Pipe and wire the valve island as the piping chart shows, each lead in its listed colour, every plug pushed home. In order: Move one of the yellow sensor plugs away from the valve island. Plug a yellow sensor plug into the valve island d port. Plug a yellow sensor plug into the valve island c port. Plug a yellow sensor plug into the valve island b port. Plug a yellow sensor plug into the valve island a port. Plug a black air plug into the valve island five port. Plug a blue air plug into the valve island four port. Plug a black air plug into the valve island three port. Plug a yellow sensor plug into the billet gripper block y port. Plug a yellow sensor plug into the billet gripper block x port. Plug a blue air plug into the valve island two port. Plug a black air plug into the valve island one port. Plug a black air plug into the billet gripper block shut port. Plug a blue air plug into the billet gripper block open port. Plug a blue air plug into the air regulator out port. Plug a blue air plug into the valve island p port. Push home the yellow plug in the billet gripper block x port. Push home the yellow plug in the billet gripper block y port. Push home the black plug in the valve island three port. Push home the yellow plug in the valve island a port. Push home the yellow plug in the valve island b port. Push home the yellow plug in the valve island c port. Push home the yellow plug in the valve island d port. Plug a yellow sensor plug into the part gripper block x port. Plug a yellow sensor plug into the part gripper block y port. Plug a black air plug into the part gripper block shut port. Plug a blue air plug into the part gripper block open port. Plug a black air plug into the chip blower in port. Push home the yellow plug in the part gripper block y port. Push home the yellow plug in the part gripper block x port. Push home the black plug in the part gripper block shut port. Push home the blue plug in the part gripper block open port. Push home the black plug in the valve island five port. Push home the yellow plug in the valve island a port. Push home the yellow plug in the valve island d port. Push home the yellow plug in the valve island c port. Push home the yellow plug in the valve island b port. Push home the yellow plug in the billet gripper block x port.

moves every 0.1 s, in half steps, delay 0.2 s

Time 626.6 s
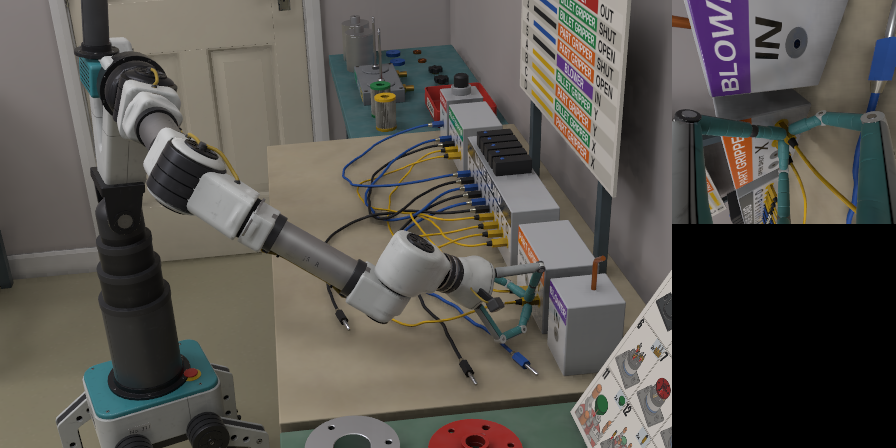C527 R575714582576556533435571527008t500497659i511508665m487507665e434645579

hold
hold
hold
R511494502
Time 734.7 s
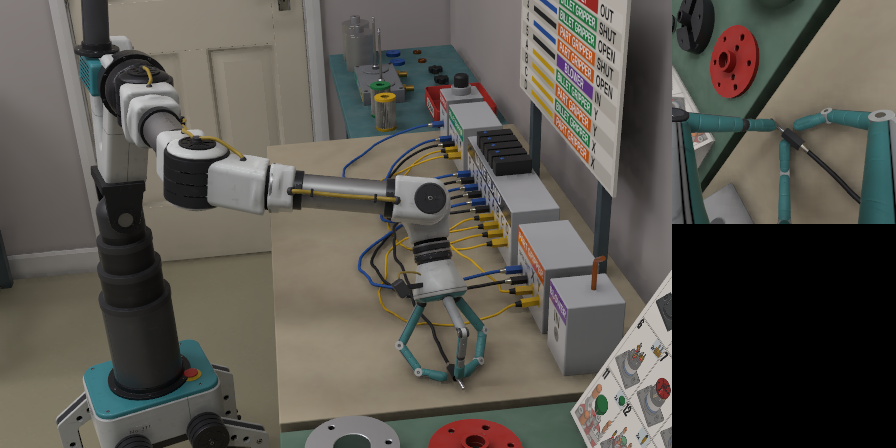C527 R534727540507585447481553583026t500482668i517511668m484511668e437644581

R496510514m499502501
R498510511
hold
Ri502507502
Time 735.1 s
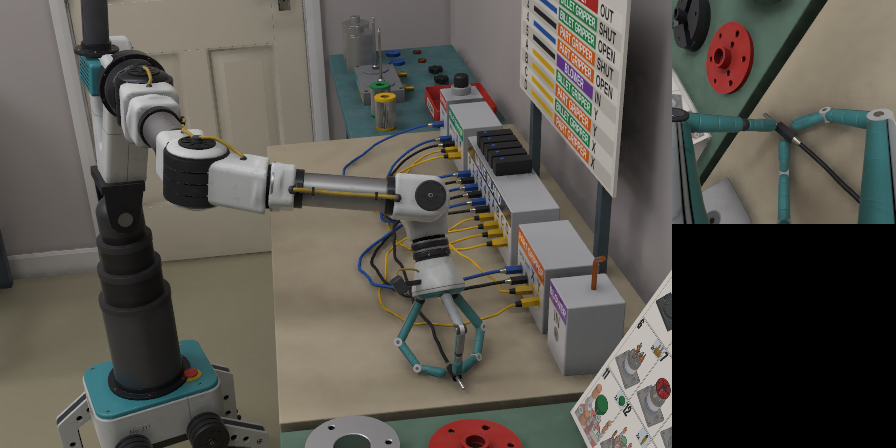C527 R534728543507585448482553583024t500482668i517508668m485509667e437644581

R498508503
Ri502508503
Ri502508503m498505503
Ri502509503m498506503
Ri502509504m497506503
Ri502510504m497507503
hold
R499508504496500499500
Rm497507504
R500508507t500503500i499504503m501503503
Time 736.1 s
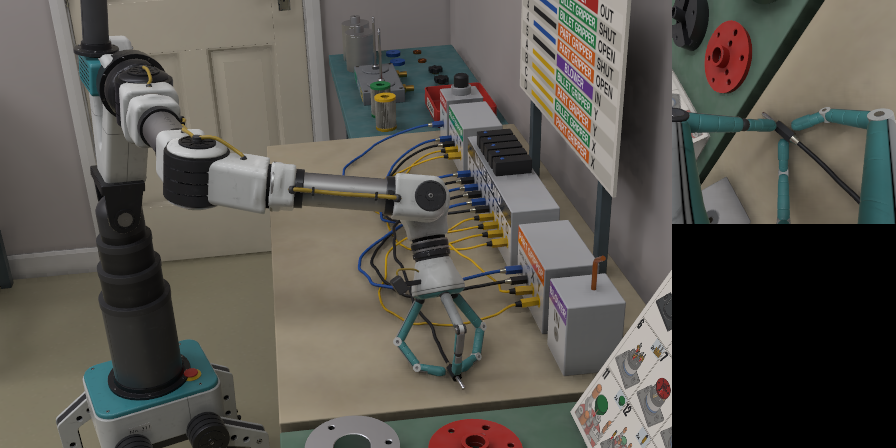C527 R534728543507585448481552583023t500482668i516508666m484508667e437644581

Rt500504500i496500501m503499501
Ri496499501
Rt500501499i498501500m502501499
Rt500505497i495499498m505499497
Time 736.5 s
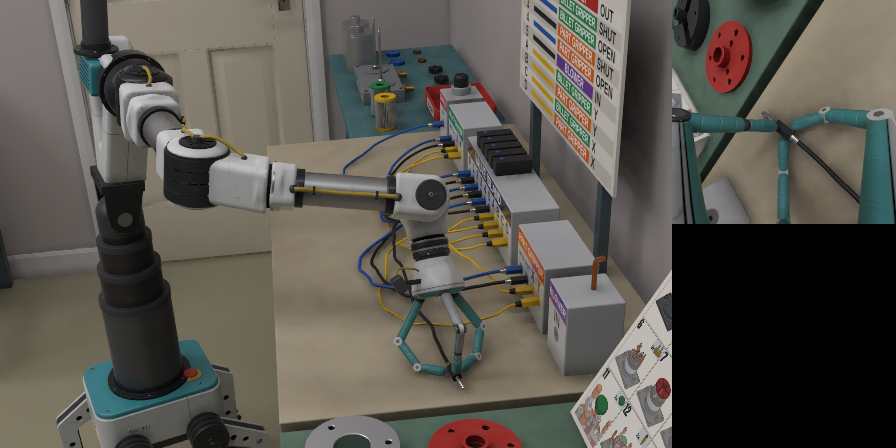C527 R534728544507585447482553583020t500484668i516507667m485507667e437644581

Rm505499498
hold
Ri497501500
hold
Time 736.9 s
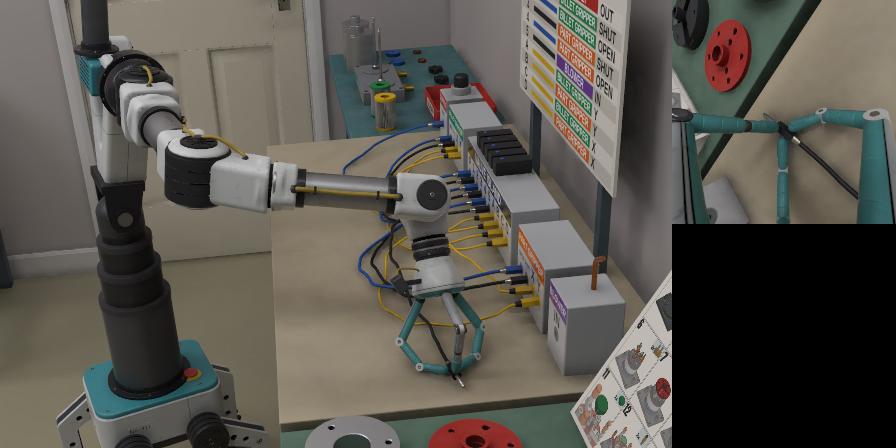C527 R534728544507584447482553583015t500486666i513505665m488505665e437644581

R498502499
R497498498
R498492499
R497486501
R497480501t500500501i497499499m504498498
R497474501498500499500t500501500i496499498m504499498
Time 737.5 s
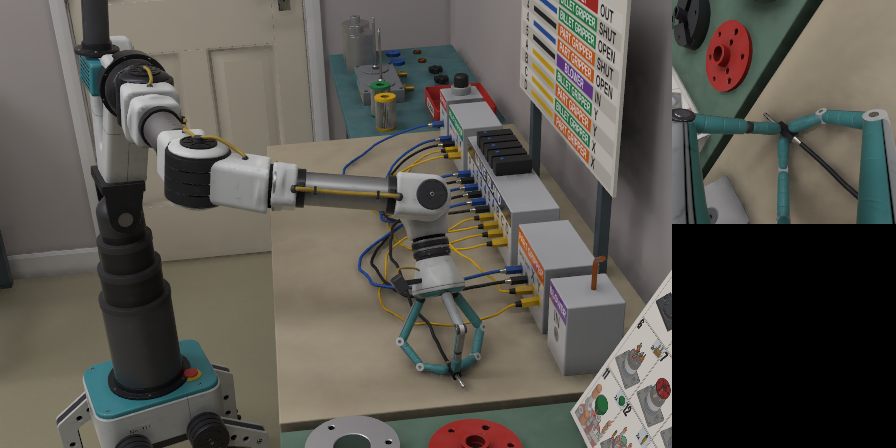C527 R534728544507584447481554582013t500489665i513506666m488506666e437644581

R497468501i495499498m505498498
R496462502t500502498i494498497m506498497
R496464502t500502499m507498497
R496472502t500502499i493497496m508497496
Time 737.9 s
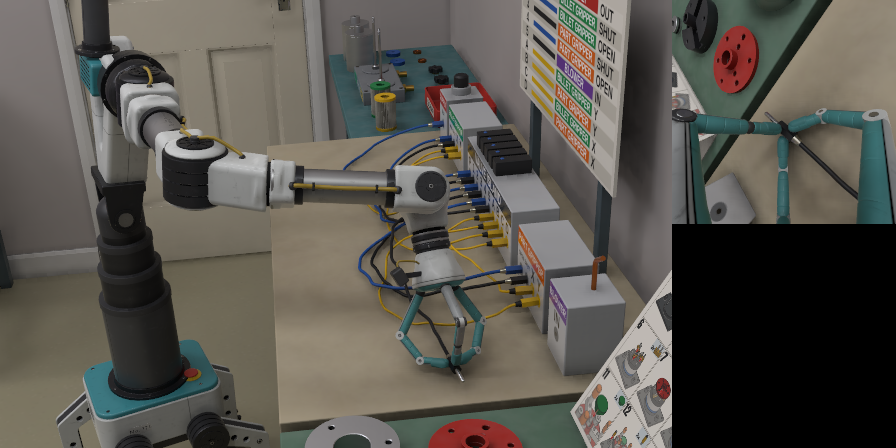C527 R534724544508584446482554582012t500490665i513506666m488505666e436644580

Ri492497496
R499492502t500502499i491497495m509497495
Rt500503499i490497495m510497495
Ri489497494m511496494
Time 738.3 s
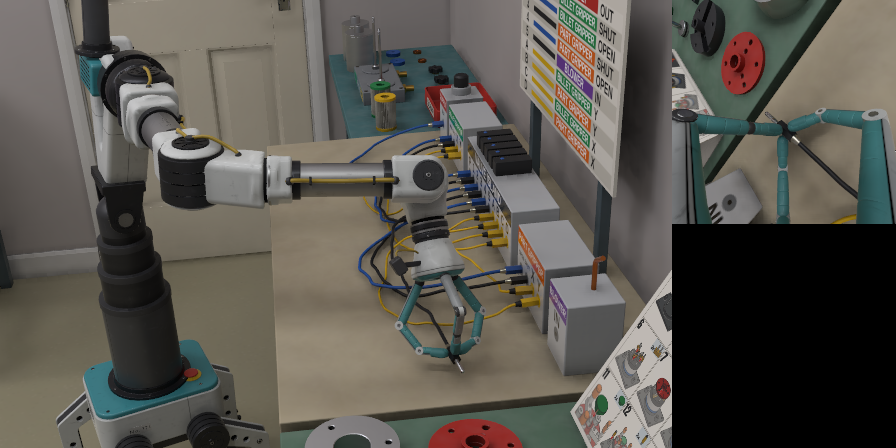C527 R534720544508584446482554582011t500491664i513505666m489505666e435643580

Rt500503499i488497494m512496493
Ri487496493
Rt500503499m513495492
R496496502t500504498i486495492m514495491
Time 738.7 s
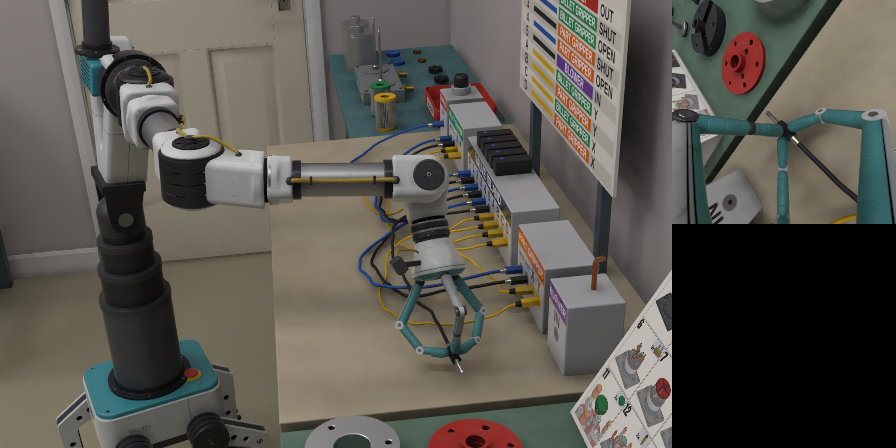C527 R534720544508584446482554582010t500492663i513505666m489504666e435643580

Ri486496492
Rt500503499m514496491
Rt500501500
Rt500500501
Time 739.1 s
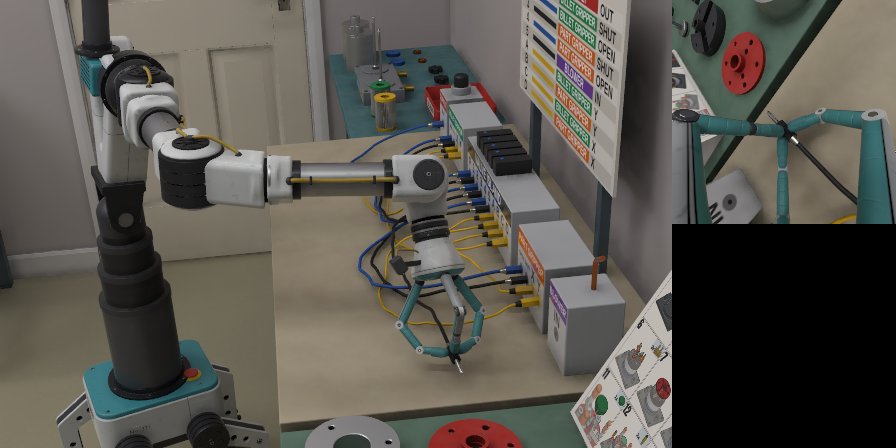C527 R534720544508584446482554582009t500493663i513505666m489504666e435643580

Ri486497492
Rm514497491
Ri487497493
Rt500499502i487498493m514498492
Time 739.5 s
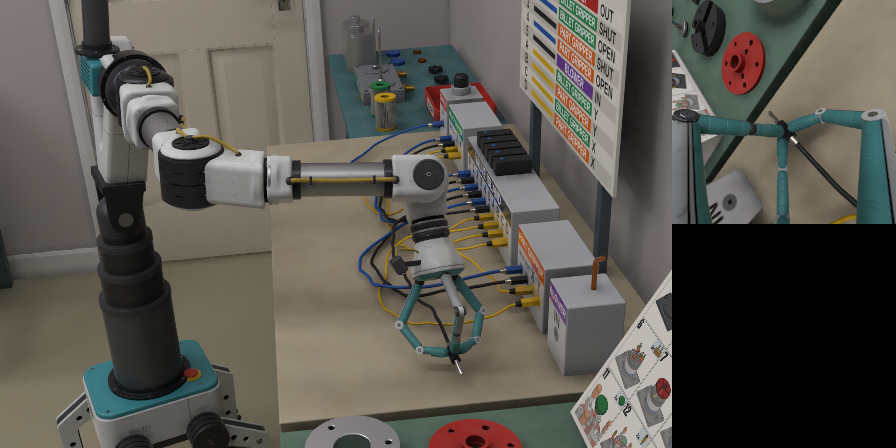C527 R534720544508584446482554582009t500493663i513505666m488504666e435643580

hold
hold
Rm513498492
Ri488499494
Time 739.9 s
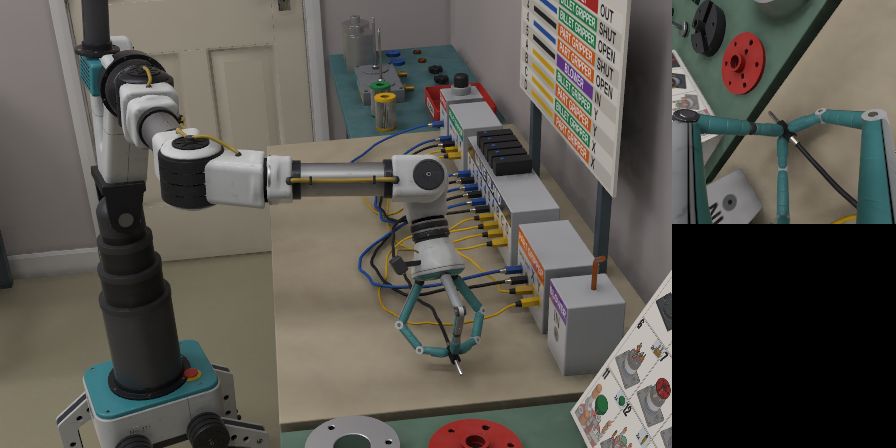C527 R534720544508584446482554582010t500492664i513505666m489505666e435643580

hold
Rm513499492
Rt500499501
hold
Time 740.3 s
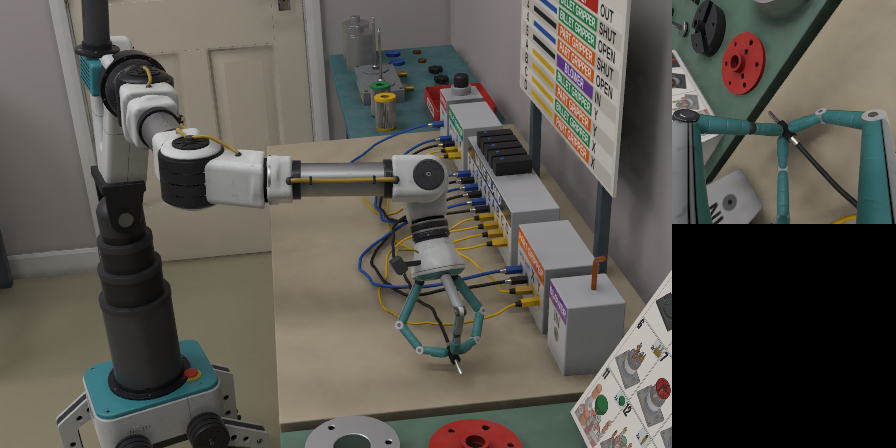C527 R534720544508584446482554582010t500492665i513506666m489505666e435643580

hold
Ri487498493m513498492
Rt500501499m514497492
hold
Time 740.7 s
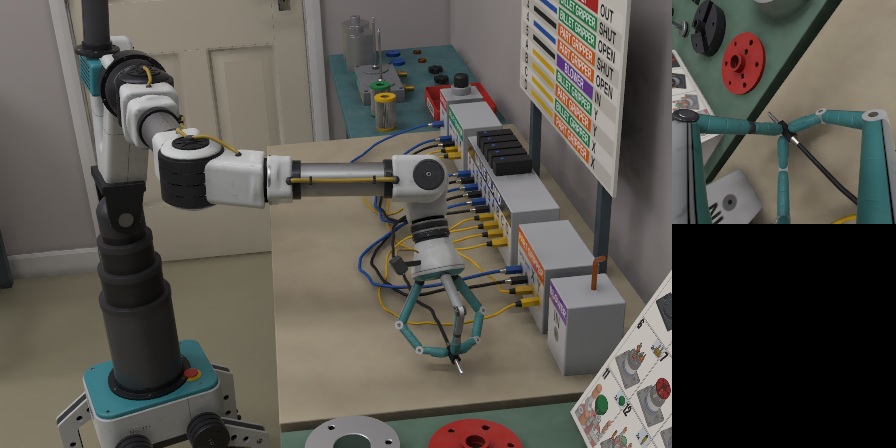C527 R534720544508584446482554582011t500491665i513506666m489505666e435643580

Rt500502499i486498493
Ri486497492m515497491
Rt500502499i485497492
hold
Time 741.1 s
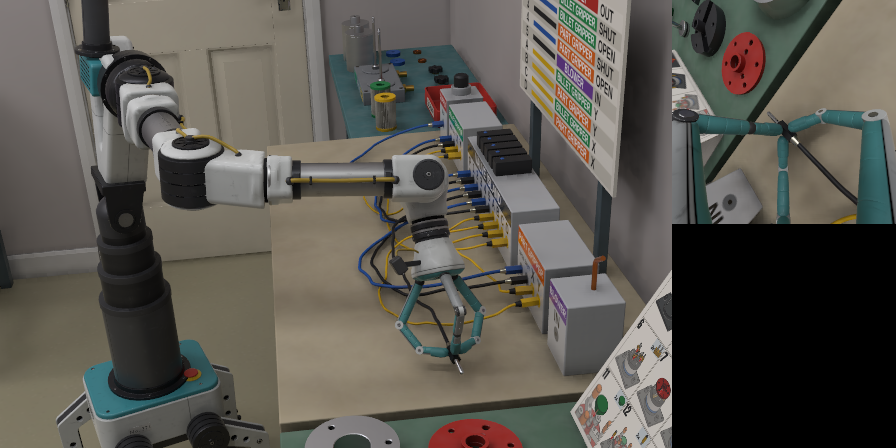C527 R534720544508584446482554582011t500491665i513506666m489505666e435643580

Ri486498492
Rt500501500
R499496502500498500500i485497492
R502496504498494499500
R506494506498490499500i486498492
